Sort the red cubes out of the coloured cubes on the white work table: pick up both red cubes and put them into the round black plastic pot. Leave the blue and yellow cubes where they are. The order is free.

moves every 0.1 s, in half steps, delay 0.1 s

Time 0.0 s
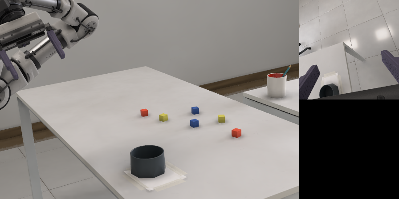C518 R431564522547573451415524454110e441553627

hold
R513504511500498502500
R534508527500492504500
R558516547497486506500
R577524561495480510500e487564553
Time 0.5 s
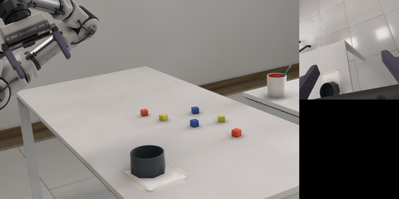C518 R435565525548574452416523451110e441556630

R587530568495474512500e485570557
R589532568495472514500e479564552
R589534568493468513500e476558546
R588536570493466513500
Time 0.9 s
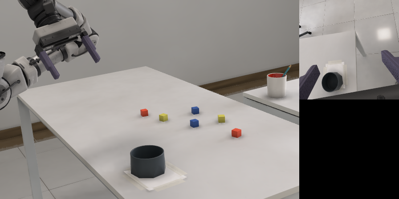C518 R453571539549576458424513436110e437569641

R586538570493464513500
R585538567491462511500
R583540565493462507500
R583540565496462506496e480532522
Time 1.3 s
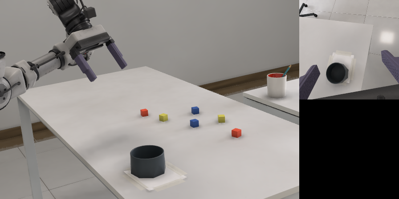C518 R471578553552579466442503418110e432579649

R583540563498460504500
R581540563498460500493
R579540563500460498500
R579540565500460498496
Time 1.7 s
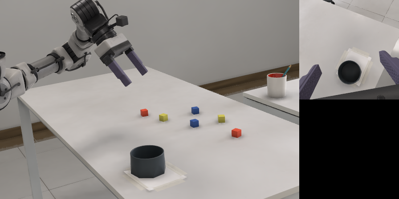C518 R488587566557579479467500406103e428584653

R579542563500460500500
R577544563500460500497
R575544561502460498500e511508493
R575544561502460498496e513510493
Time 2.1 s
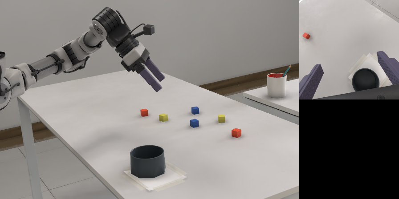C518 R504596579561580496494499400097e427586654

R577546561500460498500e519510486
R577548563500460498497
R577552563502460498500
R577554563502460498496
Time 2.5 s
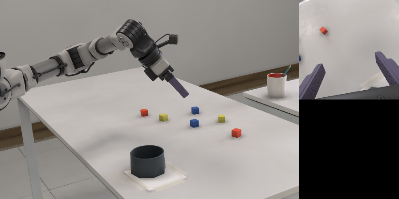C518 R519606592559579513522500403090e430588652

R577556563500462498500
R577558563500462498497
R577560563500464500500
R575562561502466500500
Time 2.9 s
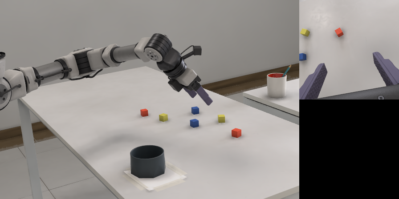C518 R535618605554579529548500412083e436591647

R573566558502470498500
R569568556500472498500
R564570554500476498500
R556570547500480498500
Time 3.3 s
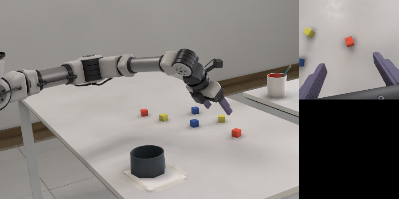C518 R550631618546580540565500424083e443596639

R545562536502488498500
R532550523
R519530512
R510512505
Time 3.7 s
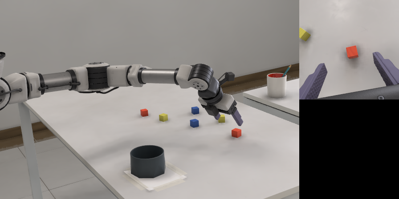C518 R558644625543579544571501430083e448601633

hold
hold
hold
hold
R513518509500498498489
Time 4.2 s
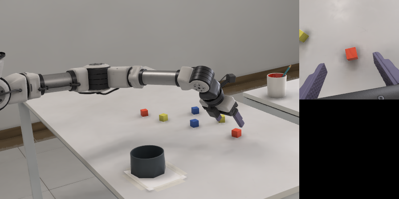C518 R558644625543579544571500429083e448602632

R527536518498498498479
R528552522498498500500
R524550520500498500474
R517544515
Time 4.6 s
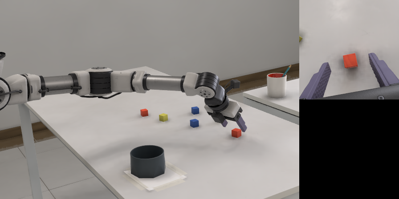C518 R563652629543579544572499430061e450604629

R513532511
R507516507
R502506502
hold
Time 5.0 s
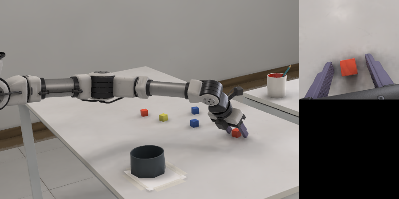C518 R565657631543579544572500431057e452607626

R500500500500500500460
R500500500500500500460
R500500500500500500460
R500500500500500500460
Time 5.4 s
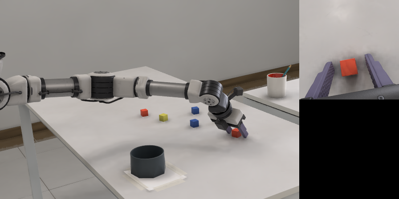C518 R565657631543579544572500431048e452607626

R500500500500500500460
hold
hold
hold
hold
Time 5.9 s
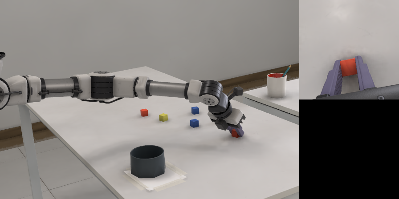C518 R565657631543579544572500431023e452607626

hold
R496476496
R489452491
R475428482500502500500
R461420469500506500500
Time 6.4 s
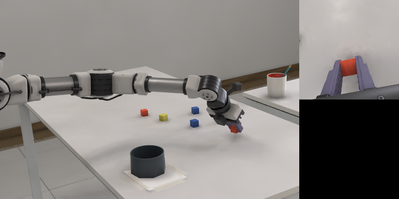C518 R564651630543579544572500430023e451605627

R443424457498508500500
R432434448498510500500
R425448443500512502500
R421458439500514502500
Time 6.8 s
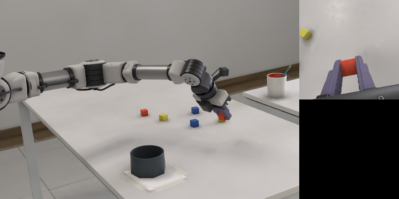C518 R552637621547579541567499426023e445599637

R417468437500514502500e467500535
R415476435500516502500e469500531
R415482433500516502500e472500528
R413488432498516502500
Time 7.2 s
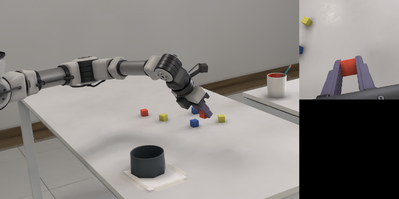C518 R535630608550579536559500419023e438598645

R413492432498516500500
R413498432498516502500
R411502432497516506500
R412506430495516512500
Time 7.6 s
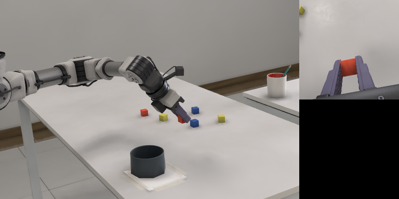C518 R517629594554579529549499413023e433598649

R409512432493514515500e500480500
R411516432492512519500e502456502
R415520439492510517500
R425522443493510515500
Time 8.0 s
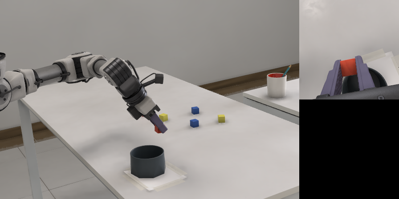C518 R499631581548585521540500409023e432595650

R441524457495508512500
R459518468497504510500e508488495
R475510482e506484497
R491504491e502492500
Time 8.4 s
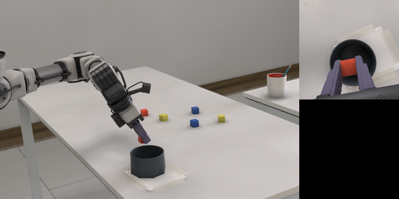C518 R488635573542589517537500407023e434594649

Re500500502
hold
R500502500
R504522502497500506500
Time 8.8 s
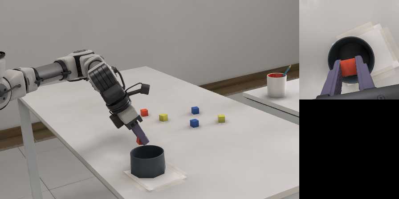C518 R487636572542589517537500407023e434593648

R506544503495500512500
R504560502492500517500
R502566498490502519500
R502560500493502513500
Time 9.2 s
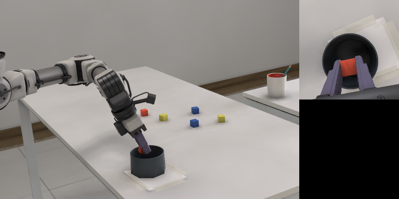C518 R488645572534593513536500407023e434597648

R500550500497500508500
R500536500
R500528498500500500514
R500516500500500500509
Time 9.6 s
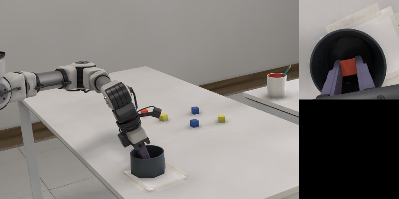C518 R488655572529595511536500407023e434603648

hold
hold
hold
hold
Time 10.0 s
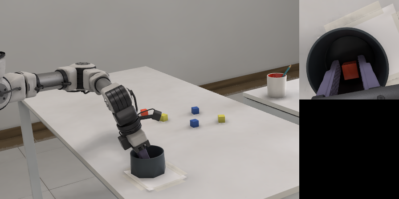C518 R488656573529595511536500407032e433604648

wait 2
R498472500
R496442500
R491414511500500496500
R487408531503500494508
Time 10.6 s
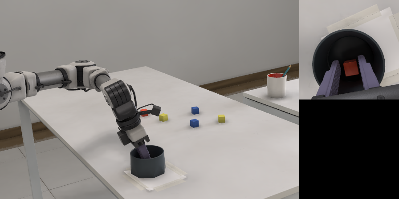C518 R488650573529595511536500407032e434601648

R486422565505500488500
R486444593508500483516e416480561
R488464611508500479500e394496567
R488472615508498477510e382502562
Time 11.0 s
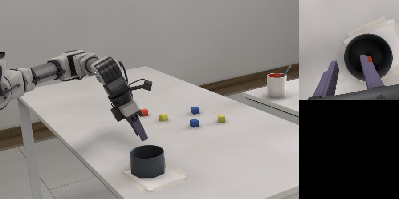C518 R485635584536592514536500407046e423594656

R490478616510498477500
R488484617510500479508
R488490617505500486500
R486494617503498494508
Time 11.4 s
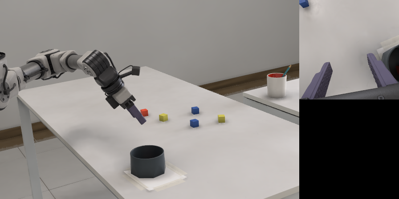C518 R483630608550584520536500407064e398595667

R486498615
R486500617500500500508
R488502617500500500500
R488506617
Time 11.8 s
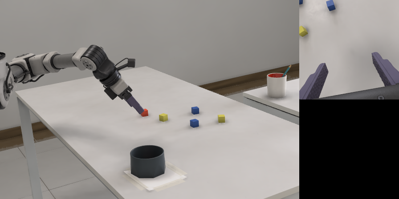C518 R480629632553583521537500407080e376598670

R488508615
R490510616500498500500
R492514616
R492518614500498500505
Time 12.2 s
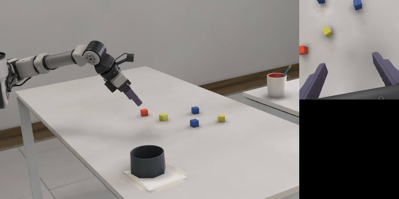C518 R478630656553583521537500407080e362601669

R492522614
R496526612
R499534604
R504540589500500500497
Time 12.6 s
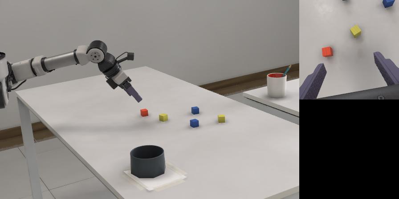C518 R477635680552583521538499407085e357605668

R509540563
R513538539
R509524517
hold
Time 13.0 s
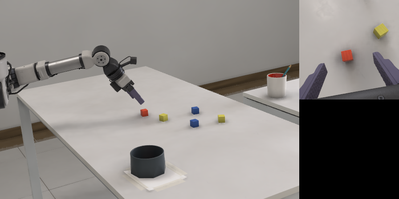C518 R478643694552583521538499407082e359608668

R500500500
hold
hold
hold
R507520507502500500489
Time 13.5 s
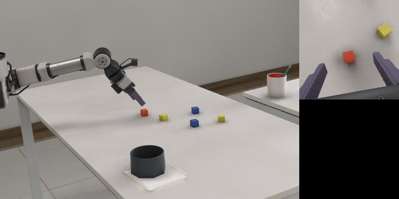C518 R479644695552583521538499408082e359609668

R515542513502502500479
R521556514
R521552510500502500474
R517544508
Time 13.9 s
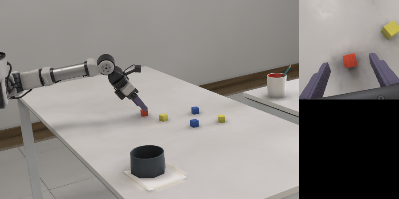C518 R482652697553582521537500407062e361612668

R514532505
R508518503
hold
hold
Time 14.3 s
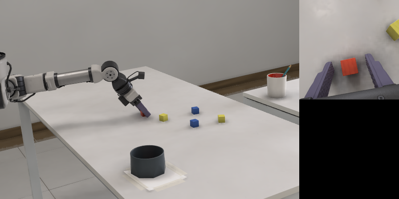C518 R484658698552582521537500407056e364615667

R500498500500500500460
R500500500500500500460
R500500500500500500460
hold
R500500500500500500460
R500500500500500500462
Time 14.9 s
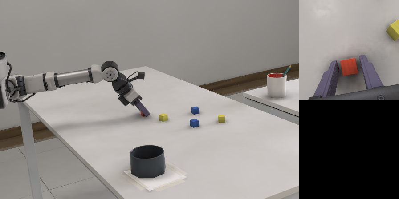C518 R484658698552582521537500407031e364615667

hold
hold
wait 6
R498476496
R497450486
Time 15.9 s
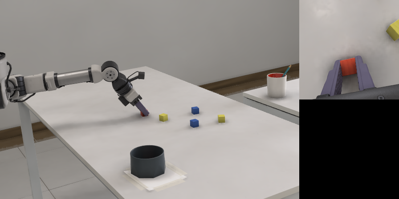C518 R484657698552583521537500407023e364615667

R497426466
R499422442
R501428420
R504440408
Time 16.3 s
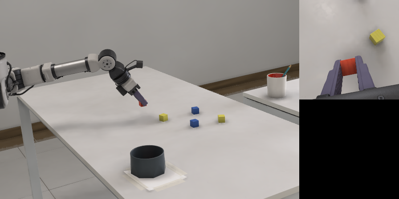C518 R484643689553582521537500407023e363609668

R507452400
R509460396500500500500
R509468392
R509474390
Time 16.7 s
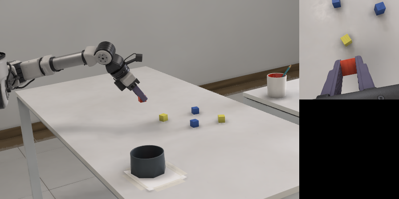C518 R485633668553582521537501407023e365603670

R509480390
R510484388
R510488388
R510490388
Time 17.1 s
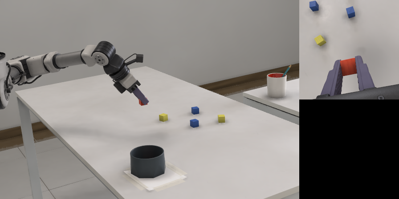C518 R487630645553582521537501407023e373599670

R510494388e573492496
R510496388
R510500386
R510504388
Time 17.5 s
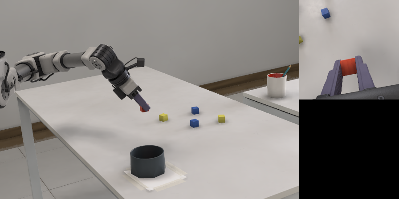C518 R488628622552582521537500407023e388597669

R510506388498500502500
R510508388498500504500
R510512388
R509516390498500504500
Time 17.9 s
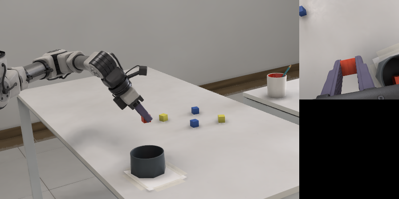C518 R490630599551583520537500407023e409594664

R509520396
R508522408
R506522428
R504520448
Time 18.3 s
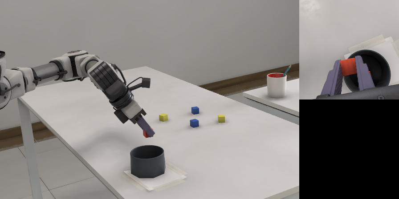C518 R492634579550584520537500407023e428594653

R502512472500500502500
hold
hold
hold
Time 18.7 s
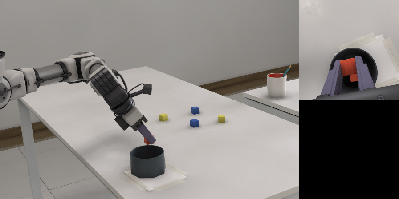C518 R492636574549585520537500407023e435595648

hold
R502522500498502502500
R502546502
R504562502498500504500
R504564500498500504500
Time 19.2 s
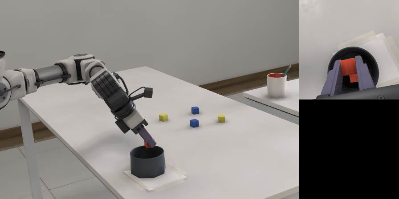C518 R493640574549585519536500407023e434597649

R504560500
R502550500
R502538500
R502526500500500500514
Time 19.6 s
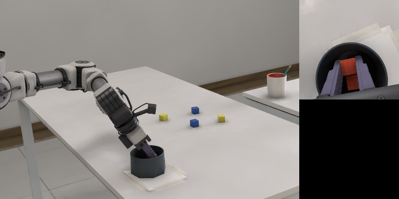C518 R494653575547586518536500407023e433603649

R502514502500500500509
R500506500
hold
hold
